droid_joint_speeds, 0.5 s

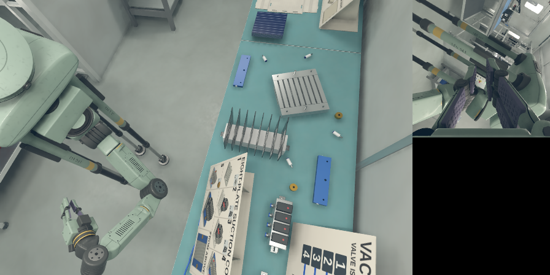R joints 15 55 38 105 28 115 -78, 345 -272 208, -92 30 -23, -34 -39 86, 16. Torso joints 618. Base. Camera 910 -78 947, -28 29 -91, 89 44 -13

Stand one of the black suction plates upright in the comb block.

[-0.39, 0.55, 0.42, 0.13, 0.16, 0.00, 0.65, 0.86, -0.002, 0.000, 0.000, 0.000]
